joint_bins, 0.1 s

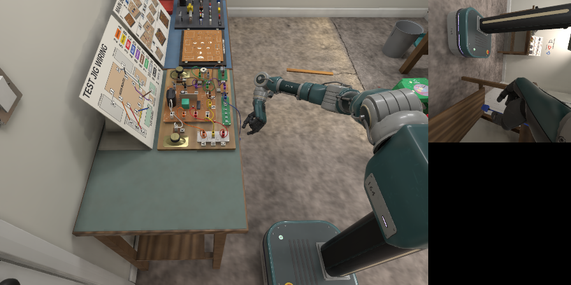R joints -17 48 26 61 -78 98 0, 306 -487 639, 66 32 -68, -48 88 -6, 13, tips 15 27 124, 15 66 125, 6 44 74, -10 40 66, -21 39 60. Torso joints 607. Base. Camera 484 217 1550, -3 -57 -82, -100 2 1

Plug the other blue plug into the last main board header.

129 128 126 127 127 128 127 34 128 128 128 128 128 128 128 128 128 128 128 128 128 128 128 128 128 128 128
